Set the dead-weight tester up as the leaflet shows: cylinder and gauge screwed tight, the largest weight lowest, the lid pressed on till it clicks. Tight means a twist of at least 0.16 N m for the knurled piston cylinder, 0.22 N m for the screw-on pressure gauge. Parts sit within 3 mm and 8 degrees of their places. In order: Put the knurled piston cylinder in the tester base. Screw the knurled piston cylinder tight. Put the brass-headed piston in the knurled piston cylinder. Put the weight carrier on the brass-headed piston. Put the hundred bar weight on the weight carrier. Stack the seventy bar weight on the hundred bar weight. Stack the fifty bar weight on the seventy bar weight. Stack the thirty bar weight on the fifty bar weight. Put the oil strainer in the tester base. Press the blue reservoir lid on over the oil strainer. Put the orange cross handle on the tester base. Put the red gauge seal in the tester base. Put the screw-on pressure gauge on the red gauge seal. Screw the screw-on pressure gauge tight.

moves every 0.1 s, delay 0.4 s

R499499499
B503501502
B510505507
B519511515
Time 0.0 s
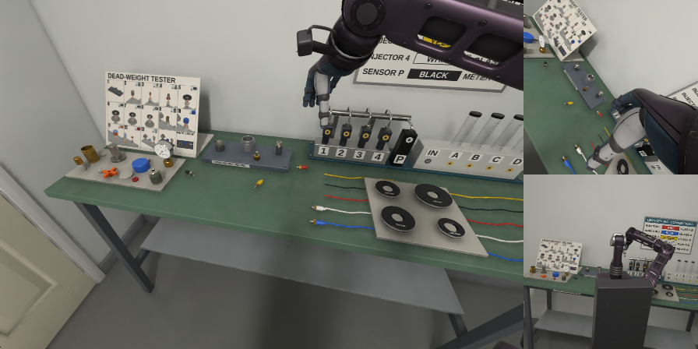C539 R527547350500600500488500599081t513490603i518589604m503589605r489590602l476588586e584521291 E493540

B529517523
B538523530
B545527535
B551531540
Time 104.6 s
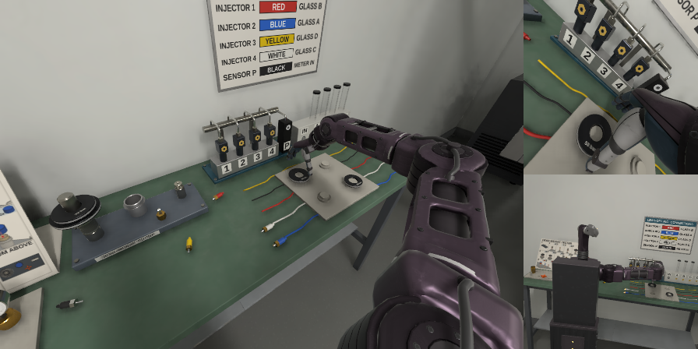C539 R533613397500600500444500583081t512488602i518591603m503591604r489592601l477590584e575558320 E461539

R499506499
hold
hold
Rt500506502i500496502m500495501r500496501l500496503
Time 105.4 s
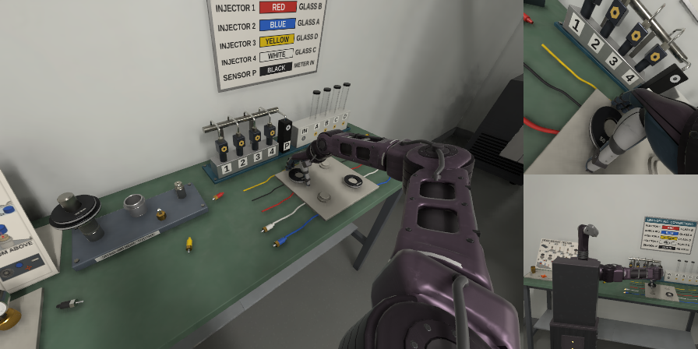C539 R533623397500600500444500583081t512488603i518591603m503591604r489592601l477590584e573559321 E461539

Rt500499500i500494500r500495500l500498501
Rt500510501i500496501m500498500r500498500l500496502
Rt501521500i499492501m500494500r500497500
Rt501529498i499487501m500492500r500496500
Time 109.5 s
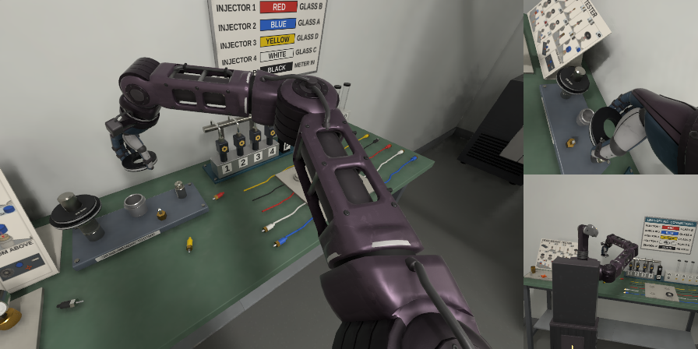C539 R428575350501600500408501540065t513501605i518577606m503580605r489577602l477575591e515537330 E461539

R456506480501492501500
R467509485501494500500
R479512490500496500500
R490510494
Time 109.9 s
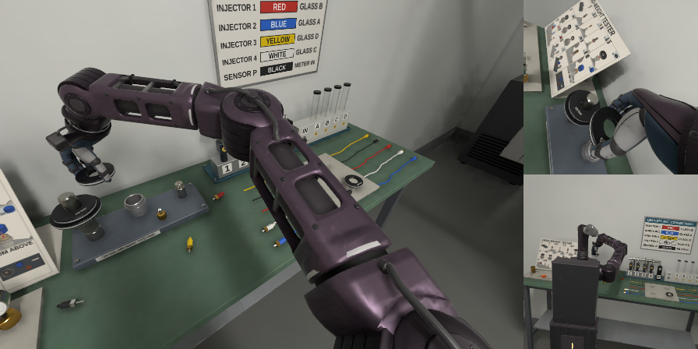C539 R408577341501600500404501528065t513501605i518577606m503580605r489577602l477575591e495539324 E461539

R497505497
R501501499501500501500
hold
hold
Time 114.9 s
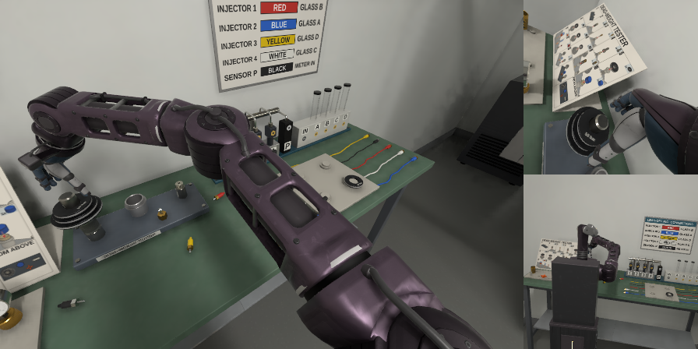C538 R400580337498600501402498522081t513493604i517586605m503586605r489586602l477584588e488542321 E461539

R556501516499509499500e554496509
R556502515499509499500
R556501515500509499500
R557499516500509499500
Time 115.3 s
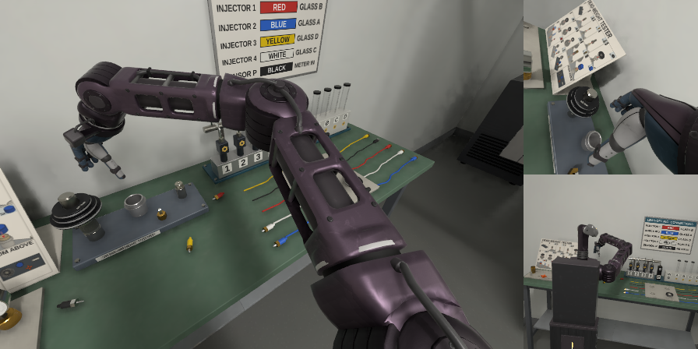C539 R420573343498600502405498532080t513493604i517585605m503586605r489586602l477585588e509537329 E461539

R557499516500509499500
R557499516500509499500
R557499516500509499500e547508492
R557500516500508499500e546508489
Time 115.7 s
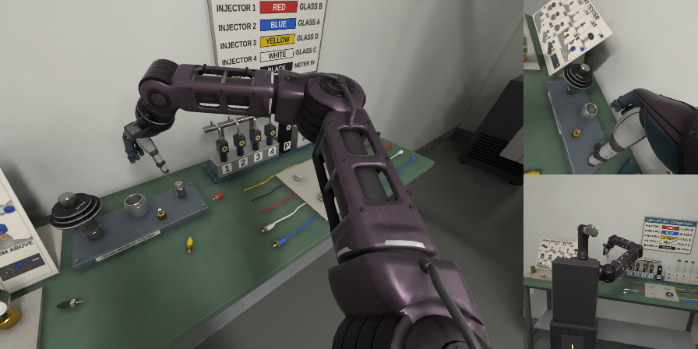C539 R442574349499600501410498543080t513493604i517585605m503586605r489586602l477584588e530536332 E461539

R556500516500508500500e544510487
R554500514499509500500
R554499513499509499500
R554499515500509499500
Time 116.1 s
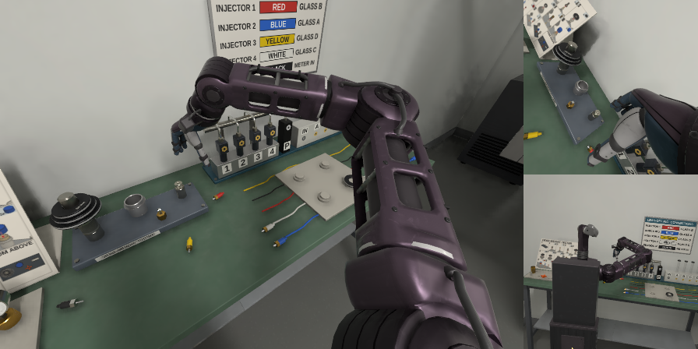C539 R464574356499600501416499554080t513493604i517585605m503586605r489586602l477584588e549539330 E461539

R556498517500509499500
R556498518500509499500
R556500517500509499500
R556502516500509499500
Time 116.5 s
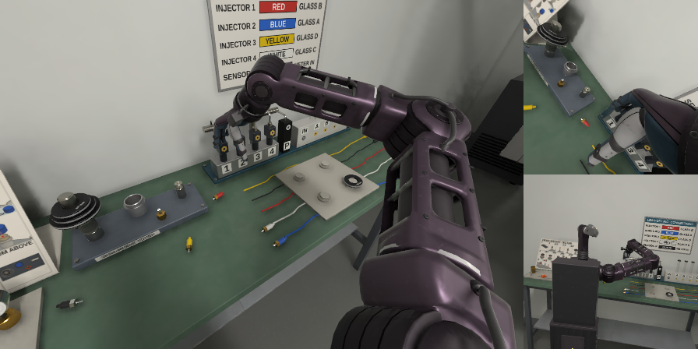C539 R485574362499600501423499563080t513493604i517585605m503586605r489586602l477584588e565544324 E461539

R555507514500509499500
R554512514500509500500
R552518515500509500500
R551523516500509499500
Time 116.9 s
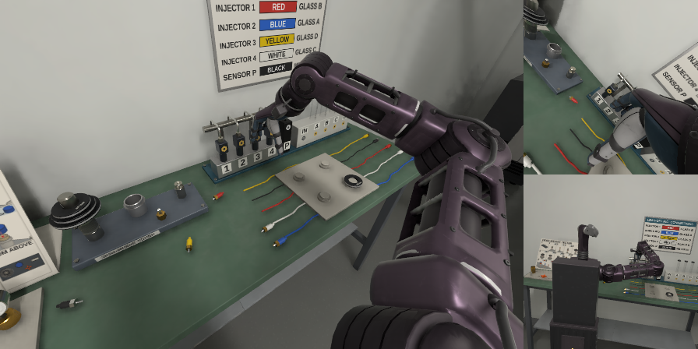C539 R507573369500600501431499572080t513493604i517585605m503586605r489586602l477584588e577550318 E461539

R549526515500509499500
R547528514500509499500
R548530514500509500500e510512486
R548531515500509500500e507511489
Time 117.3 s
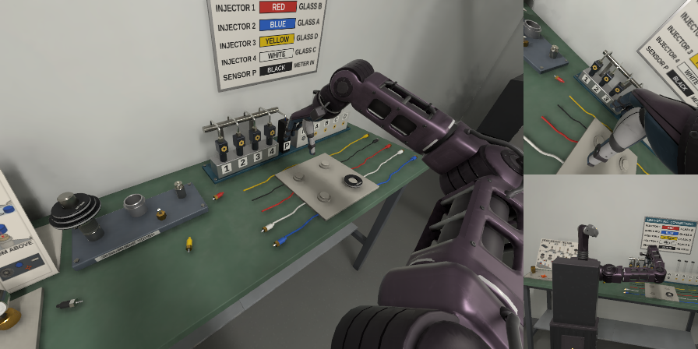C538 R529578375499600501440499580080t513493604i517585605m503586605r489586602l477584588e585556310 E461539

R549531515500510500500e506509491
R548529514501509499500e504506494
R546529512501509499500
R542527511501508499500
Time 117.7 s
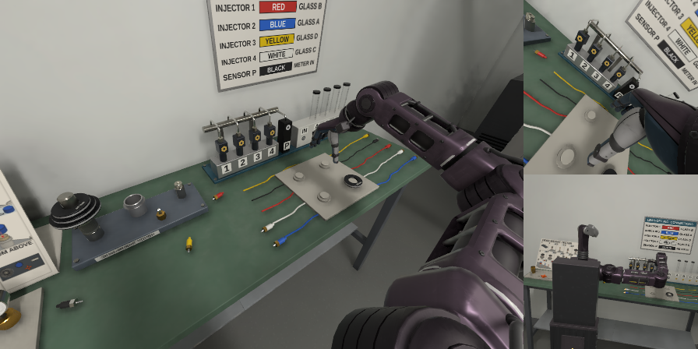C538 R548588381500600500450500587080t513493604i517585605m503586605r489586602l477584588e590560305 E461539

R535525509500507499500
R524523506
R513518503500503500500
R504510501
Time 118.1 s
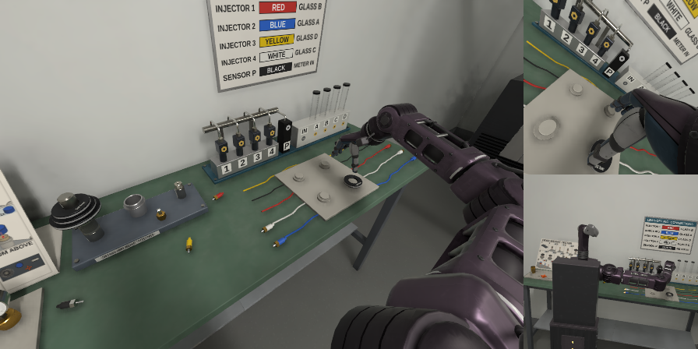C538 R567601387500600500461500592080t513493604i517585605m503586605r489586602l477584588e592563302 E461539

hold
R498500499
hold
hold
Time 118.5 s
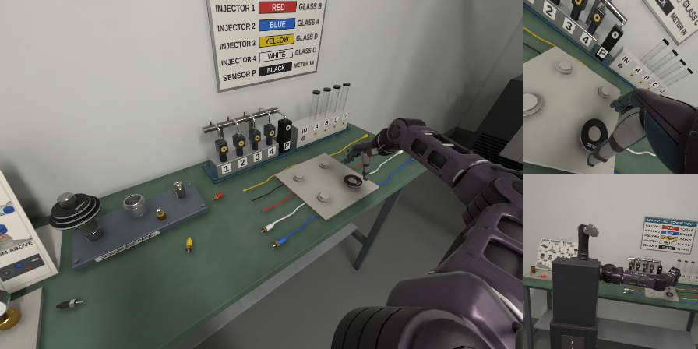C539 R578610389500600500467500594080t513493604i517585605m503586605r489586602l477584588e592563302 E461539

hold
hold
R497500500
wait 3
R499508500
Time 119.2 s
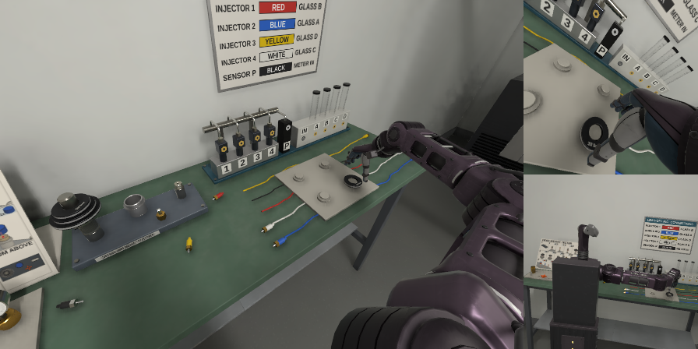C539 R578611390500600500468500595080t513493604i517585605m503586605r489586602l477584588e592563302 E461539

R499517500
R499523500
R500521500
R500517499
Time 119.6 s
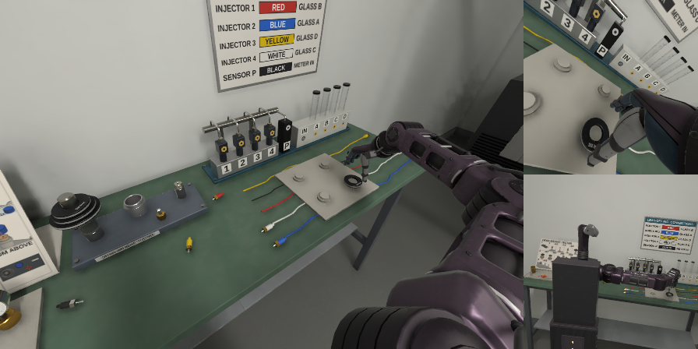C539 R578611390500600500468500595080t513493604i517585605m503586605r489586602l477584588e592563303 E461539

R499512499
hold
R499502499
hold
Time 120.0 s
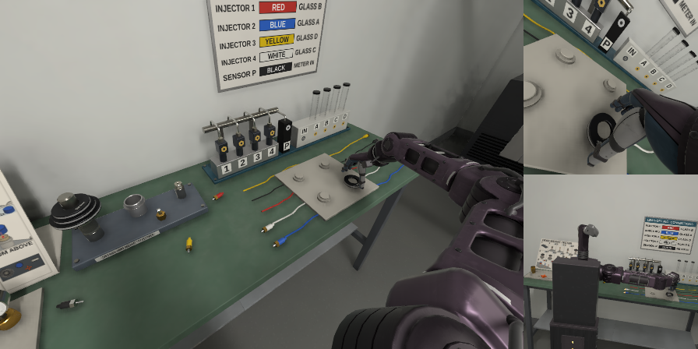C539 R578620390500600500468500595080t513493604i517585605m503586605r489586602l477584588e591563304 E461539

Rt500512500i500490500m500488500r500487500l500490504
hold
Rt500510500i500491499m500489500r500488500l500489503
Rt500508500i500492500l499496500
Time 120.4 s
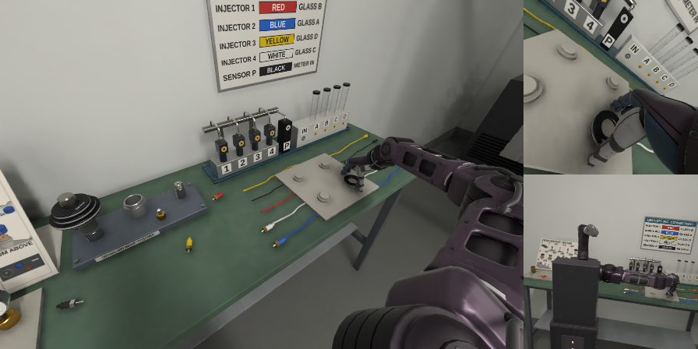C539 R578622390500600500468500595080t513493604i517585605m503586605r489586602l477584588e590563304 E461539

Rt500497500i500496500m500498500r500496500l499499499
Rt499500500i501500500m500499500r500497500l499501498
Rt500509500i500498500m500498500
Rt501518499i500493500m500496499
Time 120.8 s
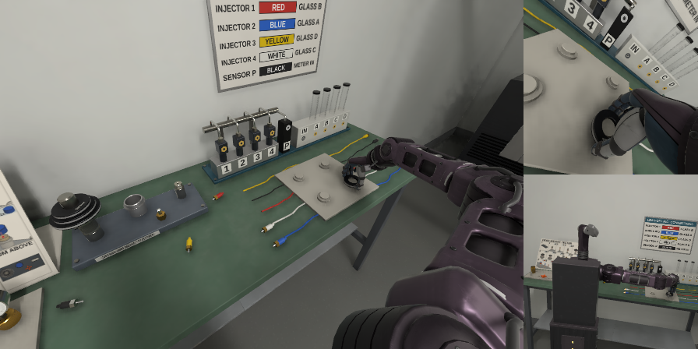C539 R578623390500600500468500595057t513504605i517574605m503574605r489572602l478570593e590563304 E461539

Rt501522498i500490499m500494499
Rt501519498m500493499r500499500l500501500
Rt500520498i499489499m500492499r500497500l500499500
hold
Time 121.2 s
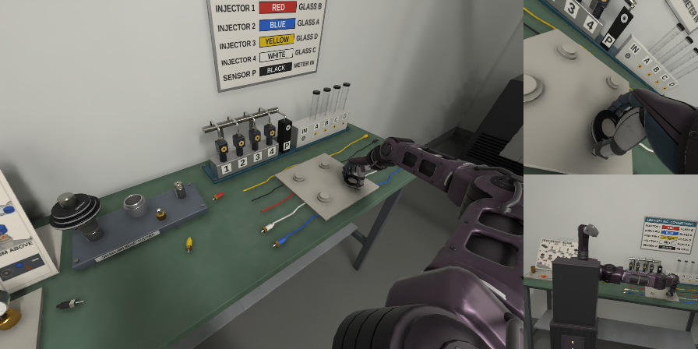C539 R578623390500600500468500595056t513505605i518573606m503574606r489569602l477569592e590563304 E461539

Rm501492499r501497500
Rr501497500
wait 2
R498496499
R498493499
R498489499
R496485499500499500500
R486475496500498500500
R474464492500497499500
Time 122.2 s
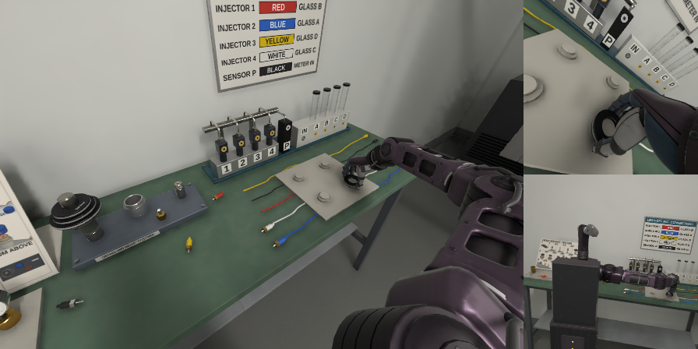C539 R578622390500600500468500595053t514506605i518571605m503573605r489568602l477569591e590563304 E461539

R462459487500495499500t499520497
R456461485500494500500
R453464484500494500500
R452466484500494500500
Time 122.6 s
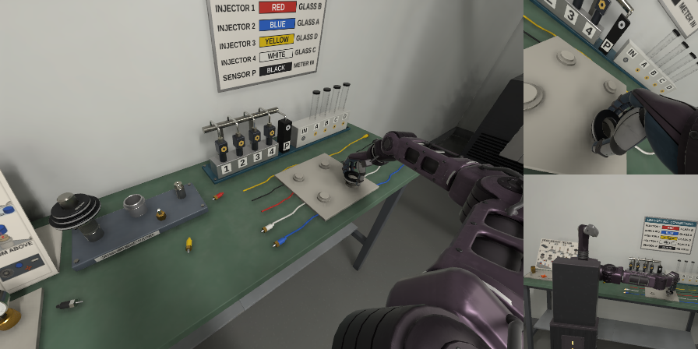C539 R576617390500600500467500594053t514506605i518571605m503573605r489568602l477569591e591563303 E461539

R452465485500494500500
R453465486500493500500
R453463486499493500500
R453463485499494500500
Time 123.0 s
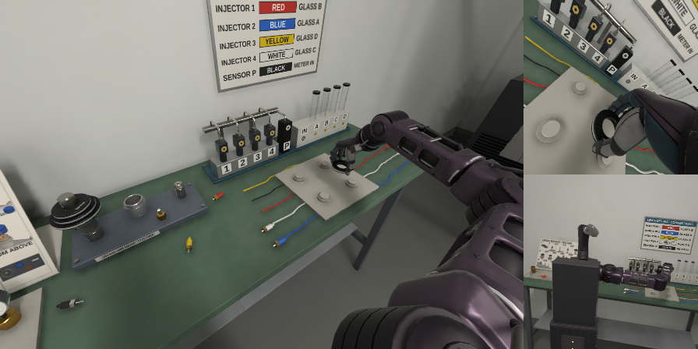C539 R561602385501600500461500592053t513506605i518571605m503573605r489568602l477569591e592562302 E461539

R453465485500494501500
R452467486500494501500
R449473485500493500500
R445480483500492500500
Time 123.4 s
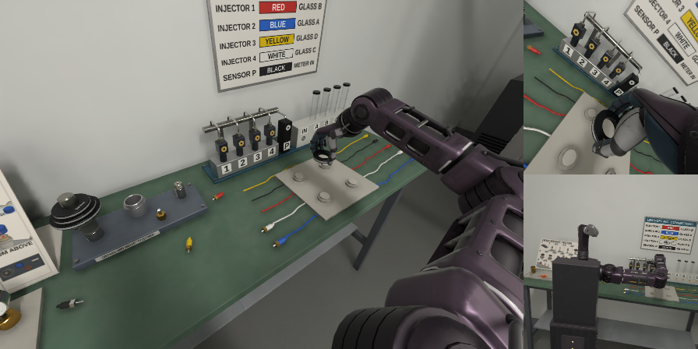C539 R543589380501600501453500588053t513506604i518571605m503573605r489568602l477569591e590560305 E461539

R442489482500491500500e477483518
R441495482500490500500
R442498483500490500500
R442499482499490500500
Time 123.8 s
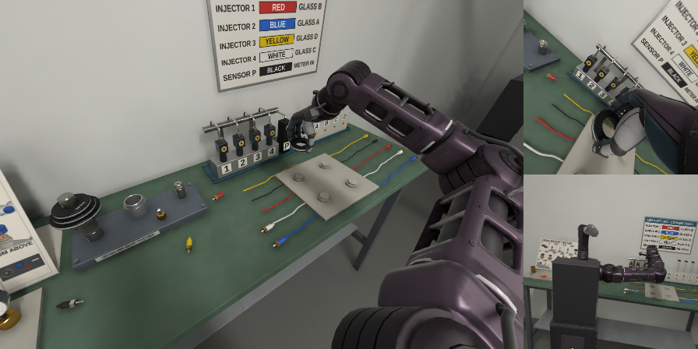C539 R524576374501600501446500584053t513506604i518571605m503573605r489568602l477569591e583554313 E461539

R441498482500490501500
R441499482500490501500e465485516
R441499482500490500500e462485515
R442499482500490500500e458486514
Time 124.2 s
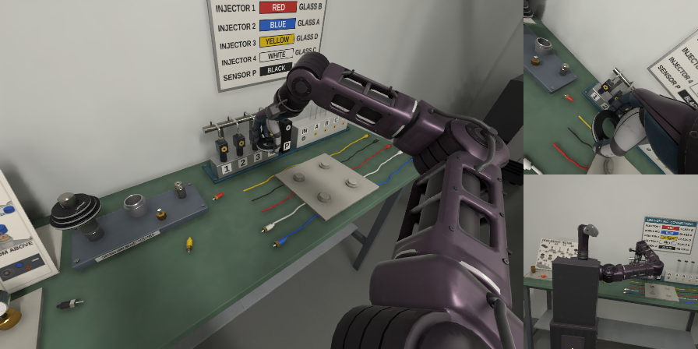C539 R502574368501600501436500577053t513506604i518571605m503573605r489568602l477569591e574548320 E461539

R443499482500491501500e458489512
R444500483500491501500e457492510
R443499482500490501500e454492508
R443499481501490500500e452493505
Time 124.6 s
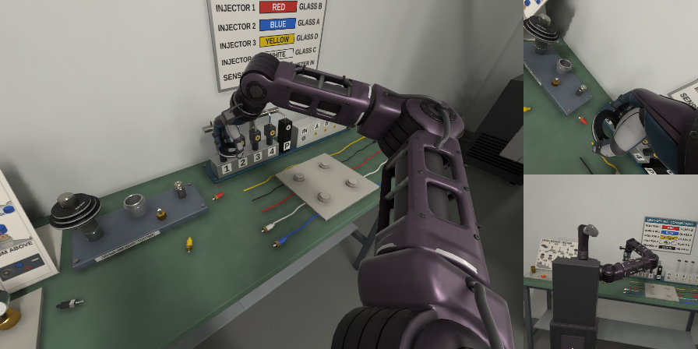C539 R479574361501600500426501567053t513506604i518571605m503573605r489568602l477569591e559542327 E461539

R442500480501490500500e450496503
R443502480501490500500e451498500
R443503480500490501500e451499497
R443503481500489501500
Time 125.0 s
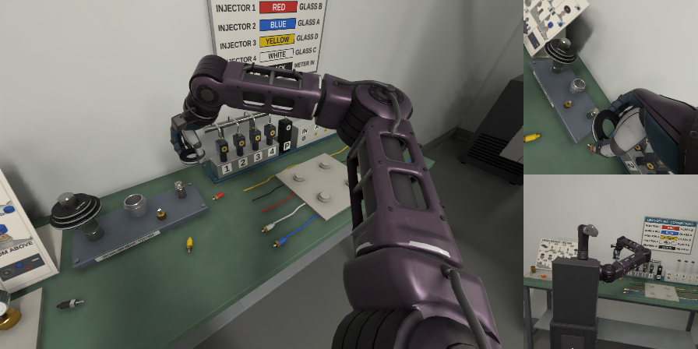C539 R458574355501600500418501557053t513506604i518571605m503573605r489568602l477569591e542538331 E461539

R443504481500489501500
R444504482501489501500
R444504482501490500500
R444504481501490500500
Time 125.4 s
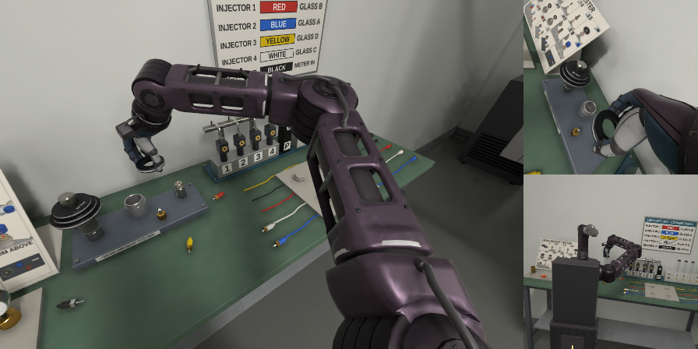C539 R435575348501600500411501545053t513507604i518571605m504573605r489568602l477569591e522537331 E461539

R447505481500491501500
R453507483501492501500
R465509487501494501500
R477511492501496500500
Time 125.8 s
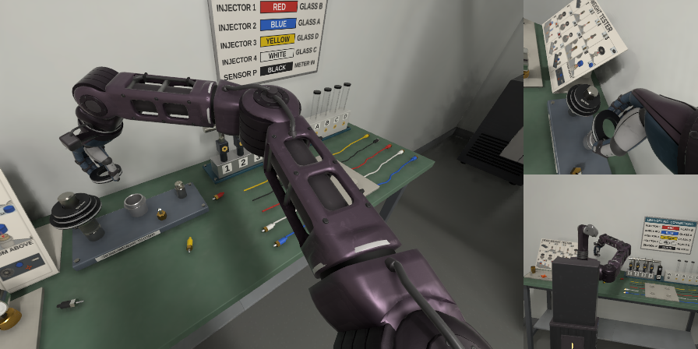C539 R413576342501600500405501532053t513507604i518571605m504573605r489568602l477569591e501539327 E461539

R489510497
R497505499
hold
hold
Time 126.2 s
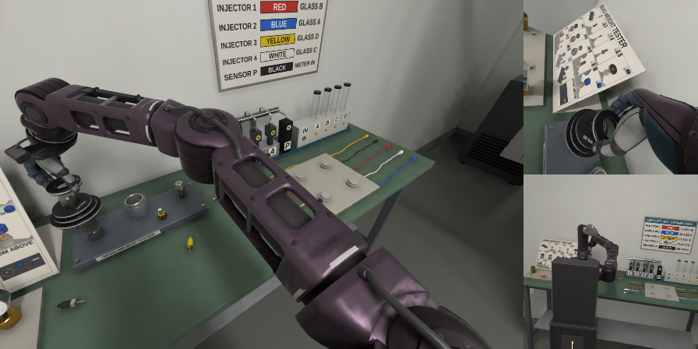C538 R395579335501600500402501521053t513507604i518571605m504573605r489569602l477569591e482544316 E461539

R501499499500499501500
hold
hold
hold
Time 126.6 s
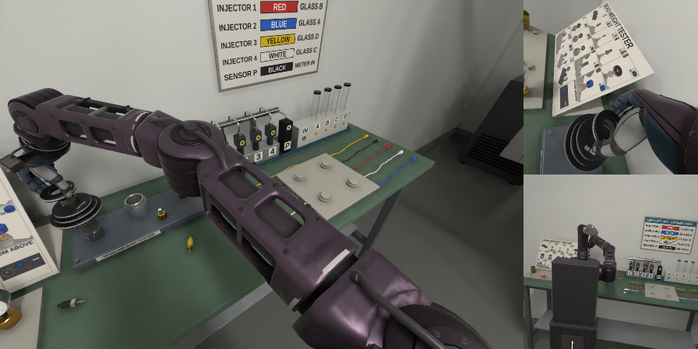C539 R392582335501600500402501520053t513507604i518571605m504573605r489569602l477569591e478546314 E461539

hold
hold
R501499498
hold
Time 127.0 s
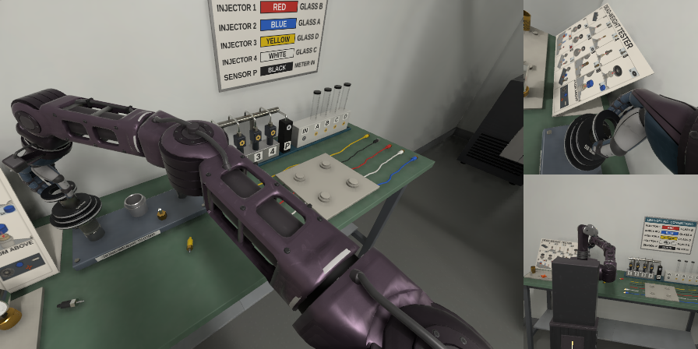C539 R392582335500600500402500519053t513507604i518571605m504573605r489569602l477569591e479546314 E461539

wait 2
R502500500501500501500e503496503
R503503500
R503506500501500501500
R501508499
R500511498
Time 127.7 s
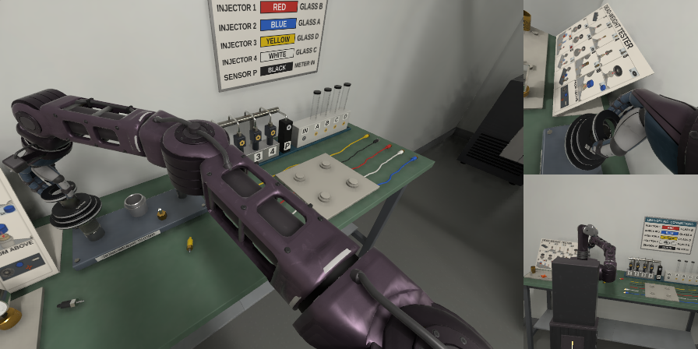C539 R393583335500600500402500519053t513507604i518571605m504573605r489569602l477569591e479546315 E461539

R500512498
R500511499
R501508499
R501506499t499520498i500490500m499492499r501496499
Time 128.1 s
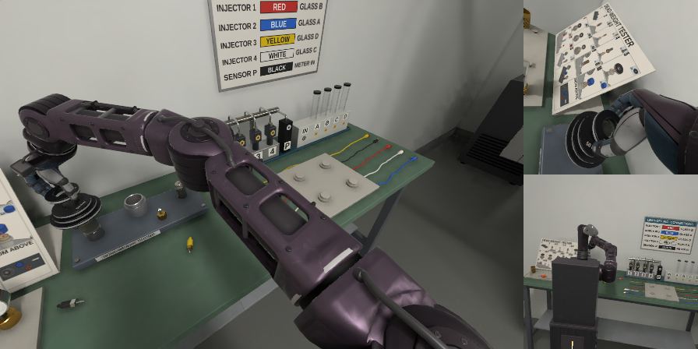C539 R393585335499600501402498519053t513507604i518571605m504573605r489569602l477569591e481546316 E461539

R501505498
hold
hold
hold
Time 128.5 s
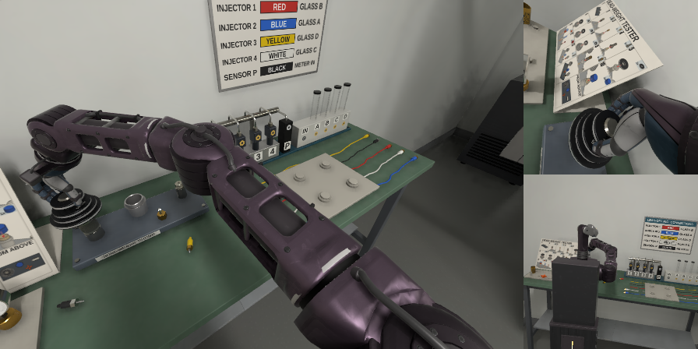C539 R393589335499600501402499519053t513507604i518571605m504573605r489569602l477569591e481549317 E461539

Rt499510500i500496500m500496500r500498500
R500499499t501500500i500499500m501500500r500499500
Rt500498500i500502500m500502500r500502500l500502500
Rt500496500i500504500m500504500r500505500l500503500
Rt499490500i500511500m500511500r500513500l500514497
Rt500490500i499511500m500509500r500513500l500514496
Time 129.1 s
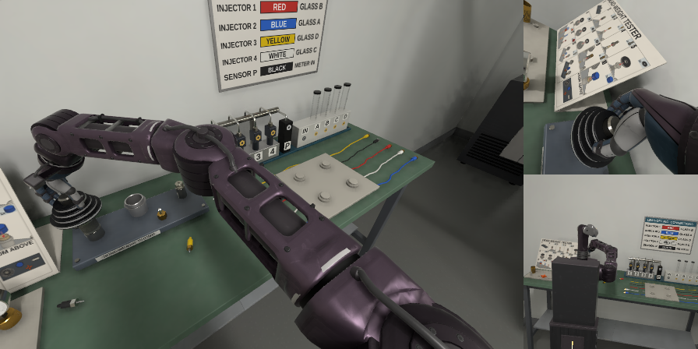C539 R393591335499600501402499519054t513506605i518571606m503573605r489568602l477569591e482550317 E461539

Rt500494500r501510500l500509497
Rt500499500
Rt500501500
hold
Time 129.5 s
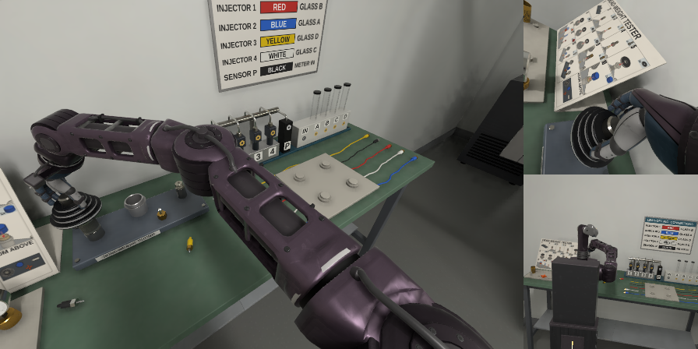C538 R393591335499600501402499519070t512498605i518579606m503581606r489577602l477579590e481550317 E461539

R500497499
R500493498
R500487498
R500482498
R500478498
R500475499
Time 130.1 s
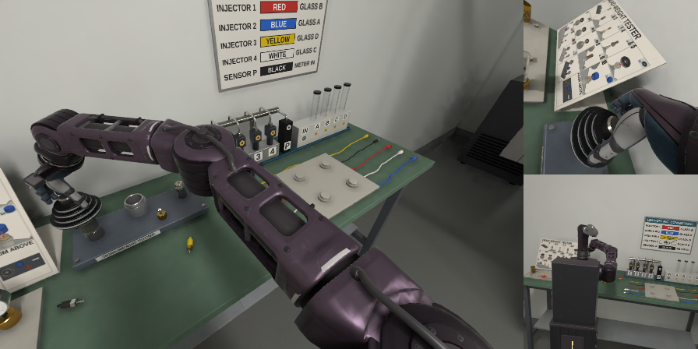C538 R393591336499600501402499519076t513495605i517584606m503584605r490584602l477584588e481549317 E461539

R500475499
R500477499
R500482498
hold
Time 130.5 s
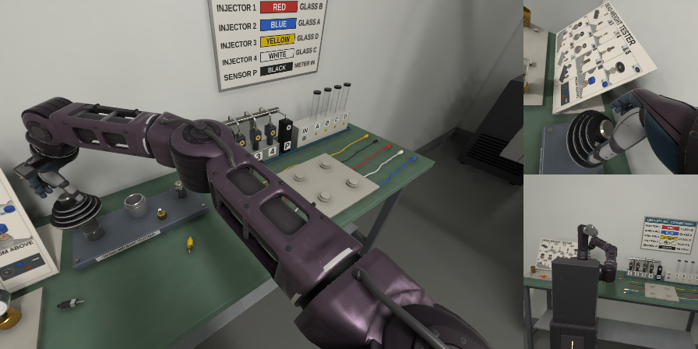C538 R393584335499600501402498519076t513495605i517584606m503584605r490584602l477584588e481547316 E461539

hold
hold
R500499498
hold
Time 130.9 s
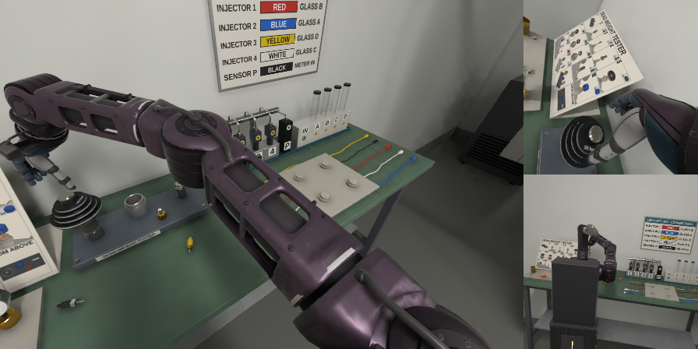C538 R393576335499600501402498519076t513495605i517584606m503584605r490584602l477584588e480543314 E461539

R501497498
R501491499e501490500
R500483499e500482500
R500475499e500475499
R500472498e499475499
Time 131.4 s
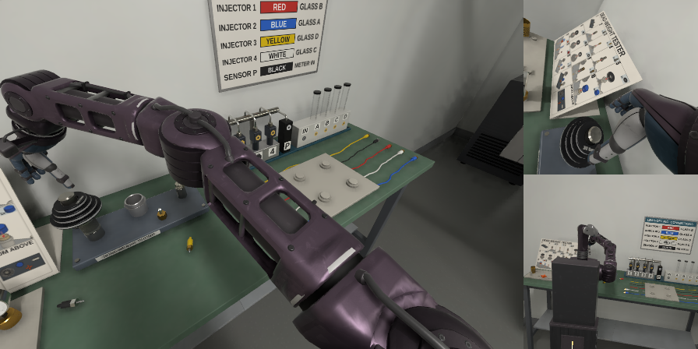C538 R393575335499600501402499519076t513495605i517584606m503584605r490584602l477584588e480542314 E461539

R500471499e499474499
R500472499e499474499
R500475498e500475500
R500477498e500476500
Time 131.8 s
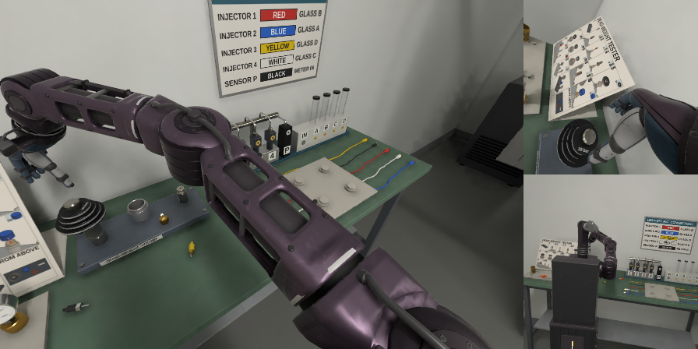C538 R393574335499600501402498519076t513495605i517584606m503584605r490584602l477584588e480543314 E461539

R500480498e501478501
R500486499e501484502
Re501493501
hold
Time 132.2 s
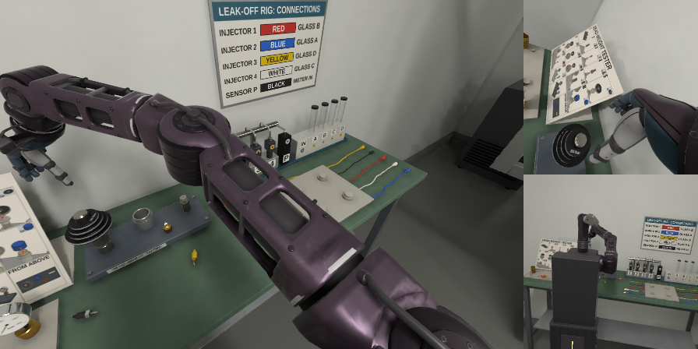C538 R393574335499600501402499519076t513495605i517584606m503584605r490584602l477584588e480542314 E461539

hold
hold
hold
B500500501
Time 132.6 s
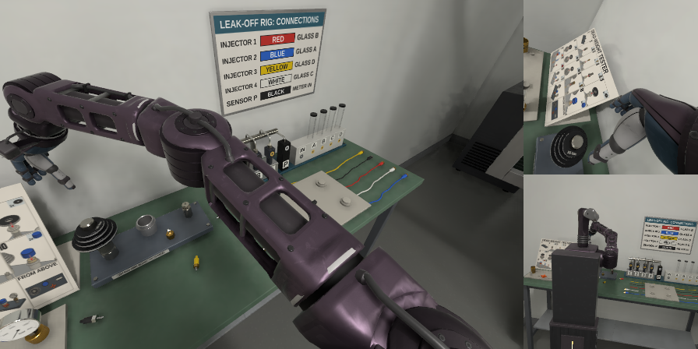C538 R393576335499600501402499519076t513495605i517584606m503584605r490584602l477584588e480542315 E461539

B504503508
B511508522
B519515539
B526521553
B531525564
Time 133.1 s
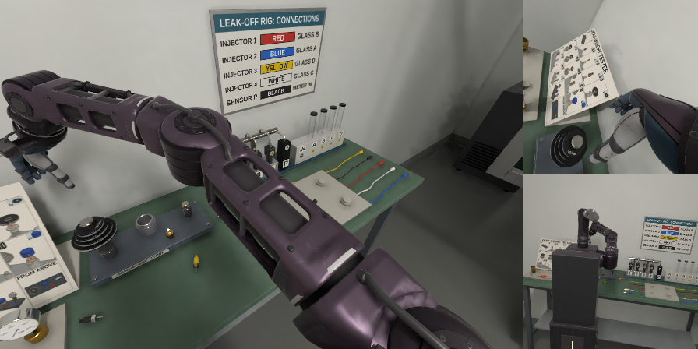C538 R393575335499600501402498519076t513495605i517584606m503584605r490584602l477584588e480542314 E461539

B534528570
B535529573
B534528570
B531526565
